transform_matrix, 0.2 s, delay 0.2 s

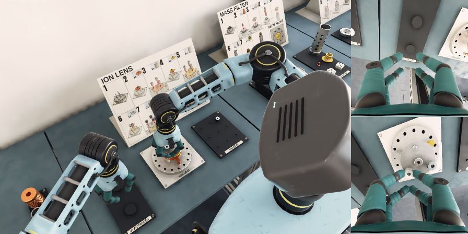R 435 30 122, 0 0 -100, -27 -96 0, 11, tips 19 -15 130, 19 13 130, -19 6 127, -19 -6 127. L 390 239 164, 0 0 -100, 22 -98 0, 25, tips 19 21 131, 19 -21 131, -19 -20 131, -19 20 131. Base. Camera 11 264 892, 54 -34 -77, -57 -82 -4
right matrix: 0.963 -0.271 0.000 0.435 -0.271 -0.963 -0.003 0.030 0.001 0.003 -1.000 0.122; gripper: 0.011; thumb: 0.019 -0.015 0.130; index: 0.019 0.013 0.130; middle: -0.019 0.006 0.127; ring: -0.019 -0.006 0.127
left matrix: 0.975 0.220 0.000 0.390 0.220 -0.975 0.001 0.239 0.001 -0.001 -1.000 0.164; gripper: 0.025; thumb: 0.019 0.021 0.131; index: 0.019 -0.021 0.131; middle: -0.019 -0.020 0.131; ring: -0.019 0.020 0.131
base: 0.000 0.000 0.000

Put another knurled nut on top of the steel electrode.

right matrix: 0.922 -0.386 -0.002 0.436 -0.386 -0.922 -0.004 0.032 0.000 0.004 -1.000 0.118; gripper: 0.000; thumb: 0.019 -0.005 0.126; index: 0.019 -0.004 0.123; middle: -0.019 -0.001 0.124; ring: -0.019 0.000 0.124
left middle: -0.019 -0.021 0.131
